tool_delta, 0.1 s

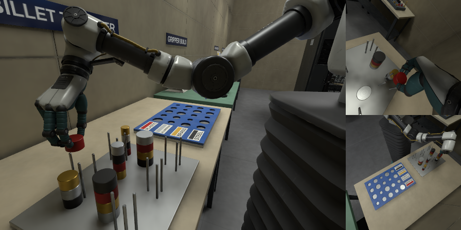R -220 186 353, 0 100 0, -16 0 -99, 32, tips 15 24 124, 24 71 125, 6 70 125, -10 41 57, -22 41 52. Base. Camera 339, 1 34 94, 100 -3 0

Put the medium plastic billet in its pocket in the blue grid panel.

R497442497500500519485t503525492i498486497m500488496r500501499l500500499 B500500500
